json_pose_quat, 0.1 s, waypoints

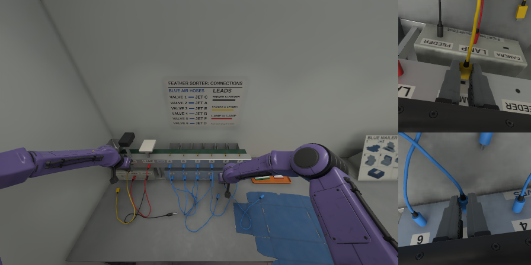R 587 -152 59, 37 1 -93, -1 100 0, 13. L 593 388 174, 37 0 -93, 0 100 0, 17. Base. Head 0 38. Camera 137 0 788, 79 0 -62, 0 -100 0
{"right": {"position": [0.587, -0.152, 0.059], "rotation": [0.190, -0.007, 0.982, 0.003], "gripper": 0.013}, "left": {"position": [0.593, 0.388, 0.174], "rotation": [0.190, -0.001, 0.982, -0.001], "gripper": 0.017}, "base": [0.000, 0.000, 0.000], "head": [0.000, 0.665]}

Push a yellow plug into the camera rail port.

{"right": {"position": [0.591, -0.152, 0.059], "rotation": [0.188, -0.006, 0.982, 0.004], "gripper": 0.000}, "left": {"position": [0.595, 0.389, 0.174], "gripper": 0.000}, "head": [-0.014, 0.660]}
